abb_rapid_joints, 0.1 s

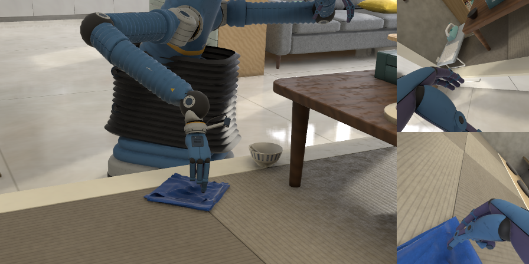R joints 90 105 -82 86 68 -48 64, 498 -1023 53, 1 6 -100, 40 -92 -5, 8, tips 17 25 144, 15 61 142, 6 35 82, -9 31 71. L joints 120 21 -58 114 62 -116 76, 703 -28 426, 0 0 -100, -100 0 0, 116, tips 15 27 139, 23 -111 142, 6 -111 142, -10 -112 137. Torso joints 10. Camera 992 -2520 749, -31 90 -32, 94 33 2
T_ROB_R: MoveAbsJ [90.3,105.2,-81.7,86.3,67.7,-48.1,64.3], vmax, fine, tool0;
T_ROB_R: g_MoveTo 7.8;
T_ROB_R: Set_thumb [16.9,25.1,144.4];
T_ROB_R: Set_index [15.3,60.7,142.3];
T_ROB_R: Set_middle [6.2,35.0,81.6];
T_ROB_R: Set_ring [-8.8,31.4,70.7];
T_ROB_L: MoveAbsJ [120.2,21.2,-57.7,113.5,61.9,-116.2,75.8], vmax, fine, tool0;
T_ROB_L: g_MoveTo 116.2;
T_ROB_L: Set_thumb [15.2,26.8,138.8];
T_ROB_L: Set_index [23.0,-110.9,142.2];
T_ROB_L: Set_middle [6.0,-110.9,142.1];
T_ROB_L: Set_ring [-10.5,-111.6,137.4];
Set_torso [9.6];

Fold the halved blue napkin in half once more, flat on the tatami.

T_ROB_R: MoveAbsJ [90.6,106.4,-83.5,85.4,75.4,-39.5,52.1], vmax, fine, tool0;
T_ROB_R: g_MoveTo 6.4;
T_ROB_R: Set_thumb [15.7,22.7,143.4];
T_ROB_R: Set_index [15.3,60.3,142.3];
T_ROB_R: Set_middle [6.3,34.1,81.6];
T_ROB_R: Set_ring [-8.8,31.7,71.2];
